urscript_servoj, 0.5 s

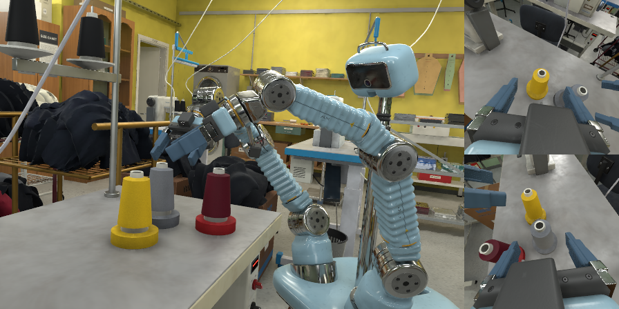R joints 1 31 48 61 -32 59 -8, 630 -6 955, 56 53 -64, 69 -73 0, 94. L joints -25 21 -16 57 0 53 -17, 672 161 994, 77 -30 -57, -36 -93 1, 94. Torso joints 253. Camera 886 887 1090, -42 -90 -13, -91 41 7
servoj([0.0217, 0.5324, 0.8452, 1.0692, -0.5640, 1.0325, -0.1363]) # right
rq_move(0) # right
servoj([-0.4429, 0.3683, -0.2710, 0.9897, -0.0017, 0.9197, -0.2953]) # left
rq_move(0) # left
set_torso([0.253])

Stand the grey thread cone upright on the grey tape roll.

servoj([0.0391, 0.4825, 0.8664, 1.0388, -0.5272, 1.1078, -0.1565]) # right
servoj([-0.4431, 0.3692, -0.2711, 0.9897, -0.0020, 0.9190, -0.2949]) # left
